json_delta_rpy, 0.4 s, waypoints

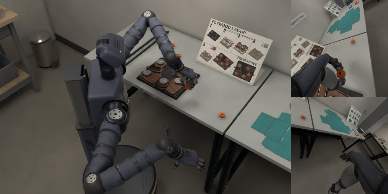R 381 -419 155, 0 0 -100, 100 0 0, 96, tips 15 -12 123, 21 106 124, 4 106 125, -13 107 122, -28 104 102. L 484 129 112, 0 0 -100, -99 16 0, 24, tips 15 -25 124, 24 -64 126, 6 -65 125, -10 -41 57, -22 -41 52. Base. Camera 182 -1124 1351, 3 69 -72, 100 -8 -4

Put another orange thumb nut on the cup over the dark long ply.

{"right": {"position": {"x": 0.2, "y": -0.1, "z": -0.1}, "thumb": {"thumb_x": 0.0, "thumb_y": 0.1, "thumb_z": 0.0}, "index": {"index_x": 0.0, "index_y": -0.1, "index_z": 0.0}, "ring": {"ring_x": 0.0, "ring_y": -0.1, "ring_z": 0.0}}, "left": {"position": {"x": -12.7, "y": 48.9, "z": -0.1}, "rotation": {"roll": 0.5, "pitch": 0.0, "yaw": 40.7}, "grip": 0.10, "thumb": {"thumb_x": 1.9, "thumb_y": -18.3, "thumb_z": -4.9}, "index": {"index_x": -1.9, "index_y": 10.8, "index_z": -3.2}, "middle": {"middle_x": -0.4, "middle_y": 7.0, "middle_z": -2.9}, "ring": {"ring_x": -0.4, "ring_y": -2.4, "ring_z": -1.3}, "little": {"little_x": -0.2, "little_y": -1.5, "little_z": -1.4}}}
